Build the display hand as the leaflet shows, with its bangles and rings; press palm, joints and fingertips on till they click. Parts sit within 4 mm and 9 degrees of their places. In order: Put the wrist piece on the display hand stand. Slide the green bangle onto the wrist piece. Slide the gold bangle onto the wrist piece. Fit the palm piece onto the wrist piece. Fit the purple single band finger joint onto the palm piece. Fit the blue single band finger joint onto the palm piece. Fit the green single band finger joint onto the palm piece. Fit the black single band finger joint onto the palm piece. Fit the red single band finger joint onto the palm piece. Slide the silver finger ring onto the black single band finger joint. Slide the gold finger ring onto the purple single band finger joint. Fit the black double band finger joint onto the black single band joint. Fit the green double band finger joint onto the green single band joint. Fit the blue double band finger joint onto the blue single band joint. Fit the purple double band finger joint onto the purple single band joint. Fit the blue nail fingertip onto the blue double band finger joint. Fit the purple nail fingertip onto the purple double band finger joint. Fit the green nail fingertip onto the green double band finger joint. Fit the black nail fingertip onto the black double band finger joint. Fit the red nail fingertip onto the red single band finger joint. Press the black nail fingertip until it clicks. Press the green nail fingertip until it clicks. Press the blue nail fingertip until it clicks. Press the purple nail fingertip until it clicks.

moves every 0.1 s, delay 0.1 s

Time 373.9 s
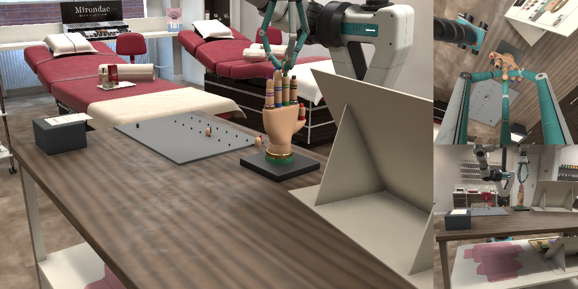C518 R537541515498600500419499442011t500487698i510505698m489505698e491482589

R501502500
R501502500
R502503500
R502504500
R502504500
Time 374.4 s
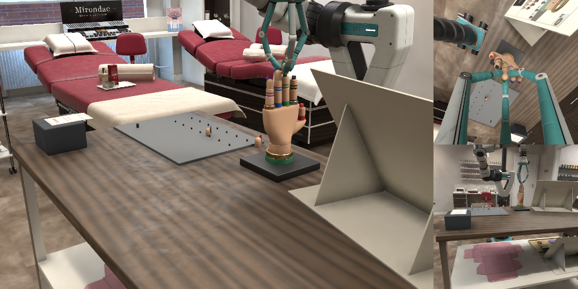C518 R537542515498600500419499442011t500487698i509505698m489505698e490482589

R501505500
R501505499
R501505499
R501506499
R501506499
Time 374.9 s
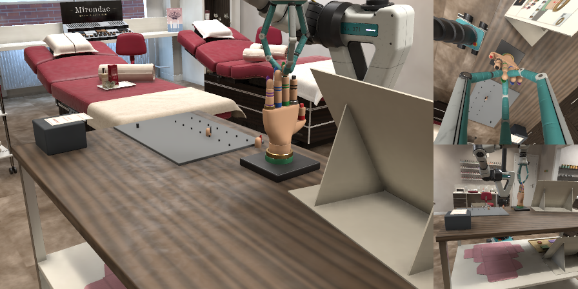C518 R537544515499600500419499442011t500487698i509504698m489505698e490483589

R501506500
R501506500
R501507500
hold
hold
hold
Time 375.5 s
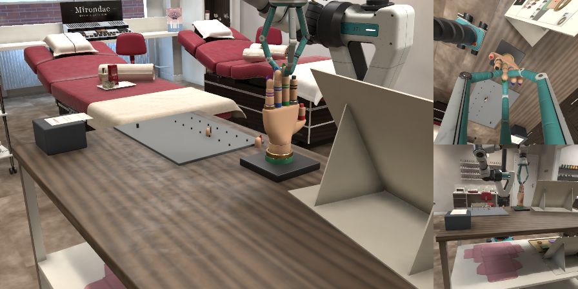C518 R537544516499600500419499442011t500487698i509504697m490505698e490484589

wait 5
R500505499
R501503499501499500500
R501502499
R501501499501498501500
R501499499500498501500
R501498500
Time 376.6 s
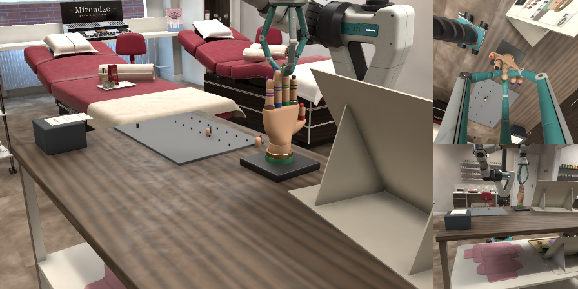C518 R537544515498600501420499440011t500486698i509504698m489505698e490483588

hold
hold
hold
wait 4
R502500499
R502501499
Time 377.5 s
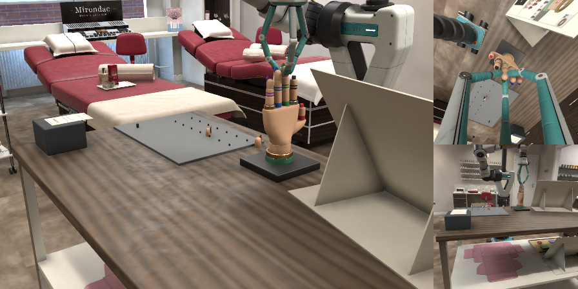C518 R537544515498600501420499440011t500486698i509504698m489505698e490483588

R502502499
R502503499
hold
R502503499i487492494m514492495
hold
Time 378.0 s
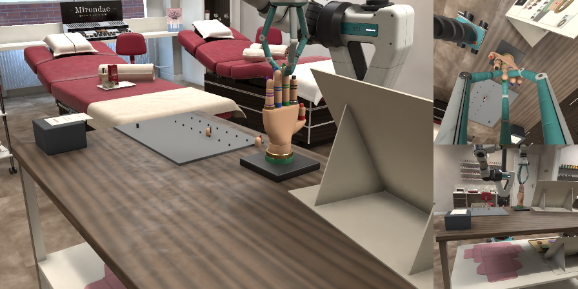C518 R537544515498600500420499440011t500486698i509504697m489505698e490483588

hold
R501502500
R501501500t500508498i490494496m511494496
Rt500503499i497498499m504498499
Rt500499500i501500500m499500500
Rt500499500i501500500m499501500
R502500500m500500499
R502500501m499500500
Rt500498500i502501500m498501500
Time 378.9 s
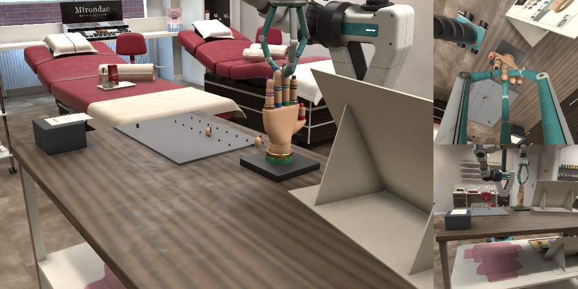C518 R537544515498600501420499440015t500485698i511505698m488506698e490484588

Rt500497500i502502500
hold
Ri503502501m497502501
Rt500497501i505503501m495503501
R502498500t500497501i505503501m496504501
R502497500t500497501i504503501m497503501
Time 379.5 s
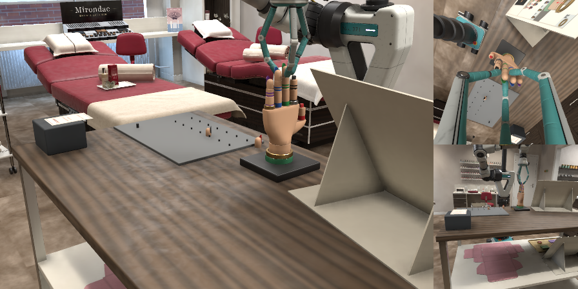C518 R537544515498600501420499440026t500480699i516509699m483509699e490484588

hold
hold
R501499500
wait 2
R502495500
R502490500
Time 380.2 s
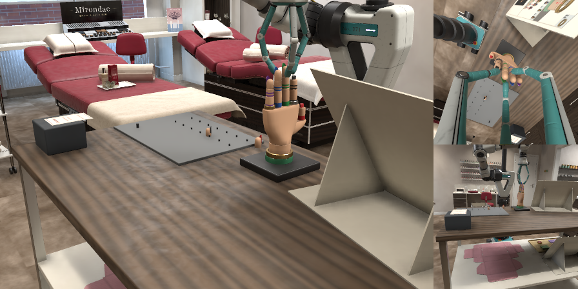C518 R537543515498600501420499440031t500478699i519511699m481511700e490483588

R503482500
R502476501
R501472501e505488505
R499474503500502500500
R496481506500505500500
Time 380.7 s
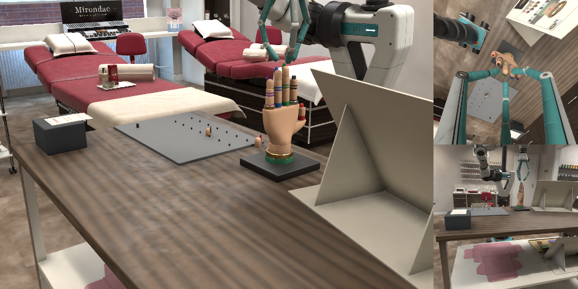C518 R537534516498600500420499440031t500478699i519511699m481511700e492479589

R494489510500510500500
R489500515500515500500
R486509520500520500500
R482517524500526500500
R480522527500530500500e487508535
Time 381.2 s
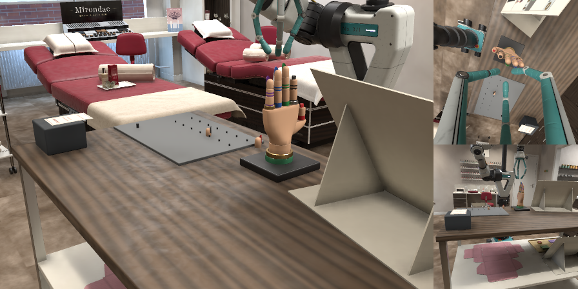C518 R531534523499600501408499462031t500478699i519511699m481511700e489479598

R479523528500532500500
R479523528500532500500
R479523528500532499500
R479523528501532500500e491512539
R478523528501532500500
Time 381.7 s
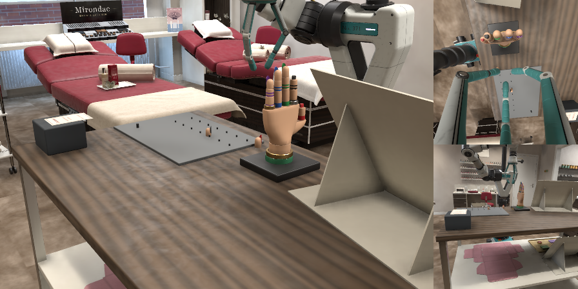C518 R521545535500600501401500511031t500478699i519511699m481511700e484484615

R479523528500532500500
R479522528500532500500
R479522529500532500500e497514540
R478522529500532500500
R478522529500532500500t500499500i501500500
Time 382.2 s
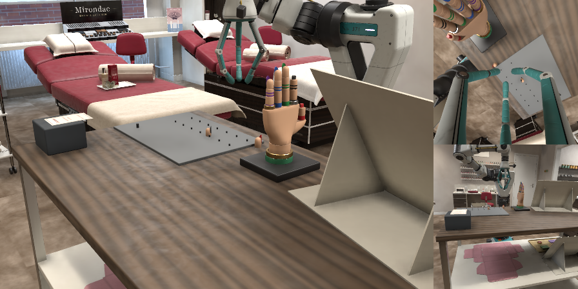C518 R511556548501600501418500557031t500478699i519511699m481511700e482489631

R478522529500532500500
R479523529500532500500e503517538
R479523528500533501500
R479524528500532501500
R479525526501532501500
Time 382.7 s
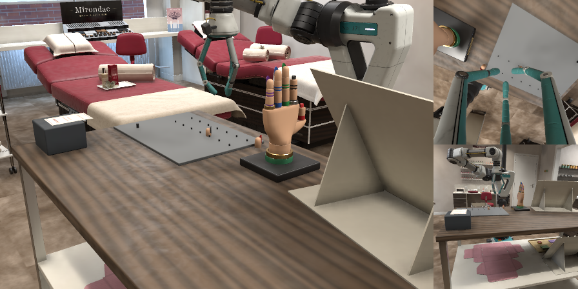C518 R500567561501600500456501590032t500477699i520511700m481511700e483497648

R480526525501531500500
R484525520500529500500
R488524516500525500500
R492520511500519501500
R495516507500514501500e504506510
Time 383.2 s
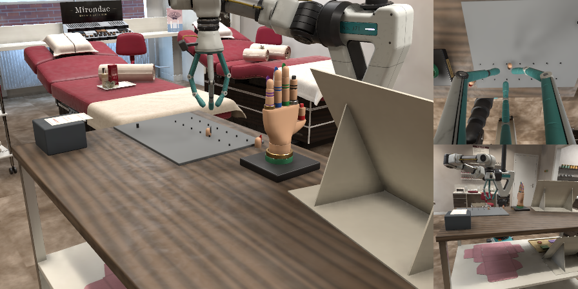C518 R492578569501600500497500600032t500477699i520511700m481511700e484505658

R497516504500508501500
R498519503500504500500
R498523502
R500526501
R501525500
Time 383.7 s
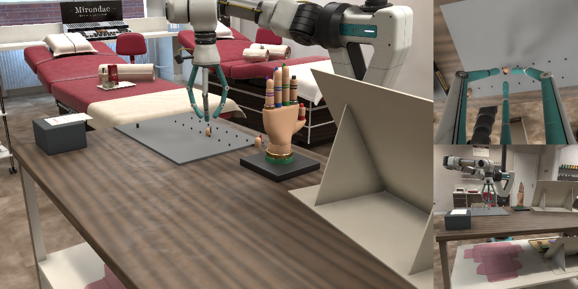C518 R491588571501600500504500600032t500477699i520511700m481511700e484508659

R501522500
R501518500
R502514501
R502510500
R502505500
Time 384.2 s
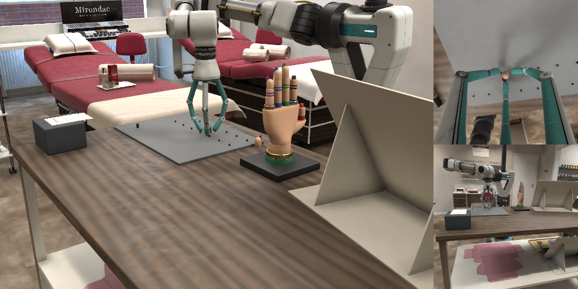C518 R491596571501600500504500600032t500477699i520511700m481511700e483510659

R502502499
hold
hold
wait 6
R502498501t500502500i498499500m502499500
R502498502i497499499m503498499
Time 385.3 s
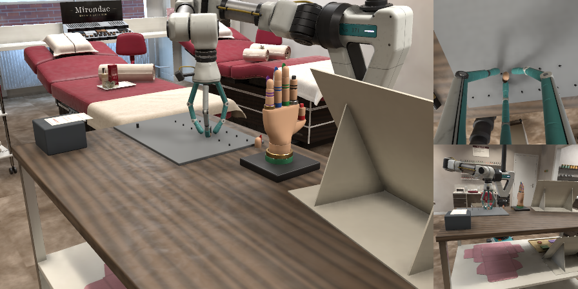C518 R491597571501600500504500600032t500478699i519511699m481511700e483511658

Rt500506498i491495497m509495497
Rt500503500i497498500m503498500
Rt500502500i498499500m502499500
Rt500506499i493496498m507496498
Rt500501501i500500501m499501501
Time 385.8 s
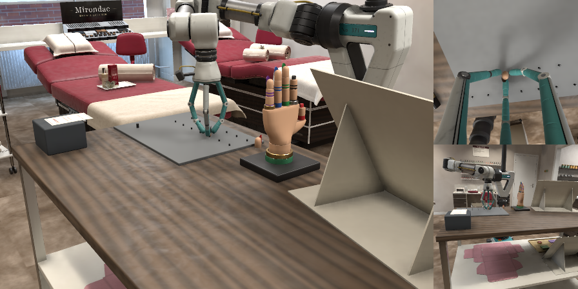C518 R491597571501600500504500600017t500484698i512507698m488507698e484511659

Rt500503499i496498499m504498499
Rt500506498i492495497m508495497
Rt500510497i488493496m513492496
Rt500512496i485491494m515491494
Rt500512496m515491494
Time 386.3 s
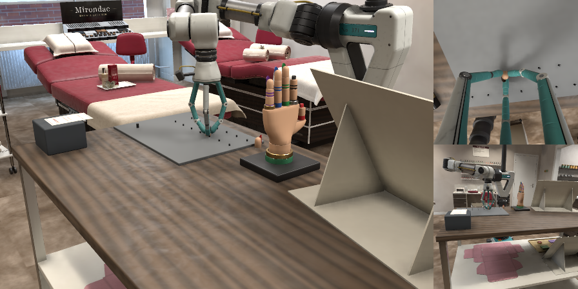C518 R491597571501600500504500600011t500486698i510506698m491505698e484511659

Rt500512496i485491494
hold
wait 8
R502495500
R502490500
R502482500i486490494
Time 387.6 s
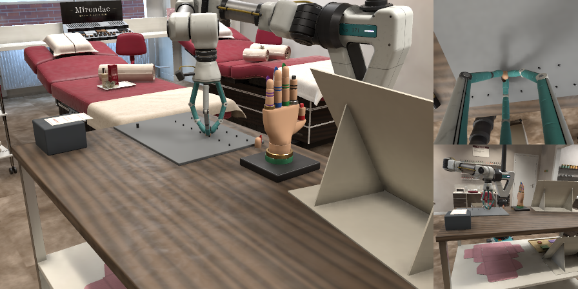C518 R491596571501600500504500600011t500486698i510506698m491505698e484511659

R502476499e503492503
R502475499500499500500
R502476499500497501500
R503479499501493500500
R503479498501488500500
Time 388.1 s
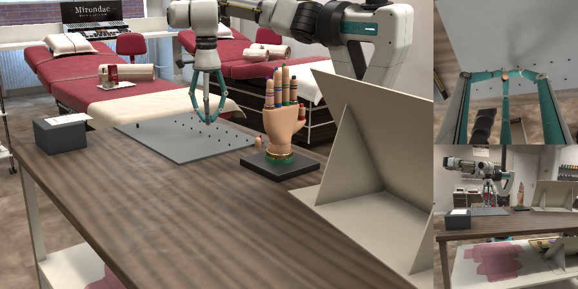C518 R491587571500600499502501600011t500486698i510506698m491505698e485507660

R505475495501482500500
R507470494500477500500
R511466490500473500500
R515464486500470500500e499484487
R520465481501468500500
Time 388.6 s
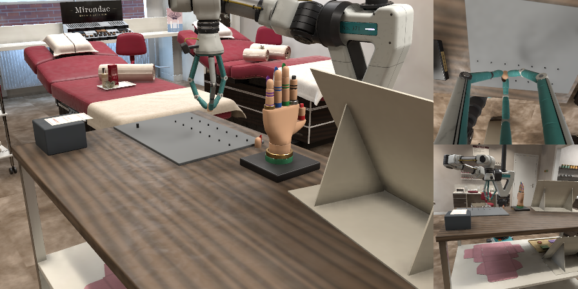C518 R494575569501600500470500595011t500486698i510506698m491505698e484502656

R523468478501468500500
R524470478501468499500
R525471478500468499500e498483476
R525471479500468499500
R525471479500468500500
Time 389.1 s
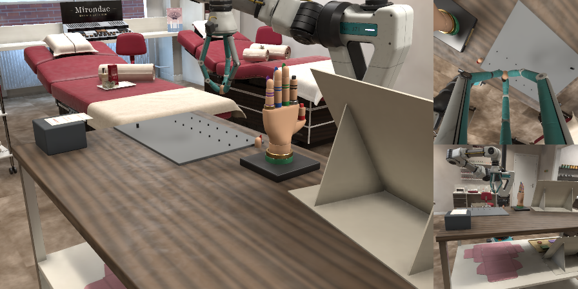C518 R504561560501600502428499569011t500486698i510506698m491505698e483493643

R524471479500468500500
R523471478500468500500i486489494
R523470477500468500500e502485473
R524470477500468500500
R524470477500468500500
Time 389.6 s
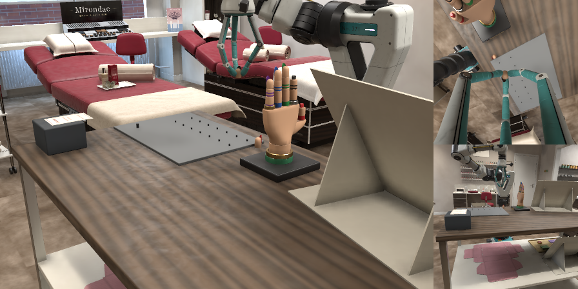C518 R514548550500600502403499526011t500486698i510505698m491505698e484486630

R524471477500468500500
R525474476501468500500e504488469
R526476475501468500500
R526478473500468500500
R526480472500468500500
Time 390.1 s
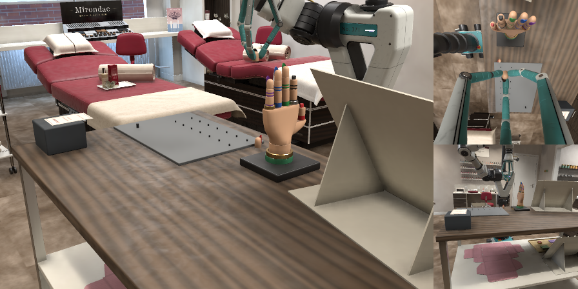C518 R524536540498600502403499476011t500486698i510505698m491505698e486480614

R524483473500470500500e507493468
R523486476500473501500
R520489480499479501500
R517493484499484500500
R515495485500489500500
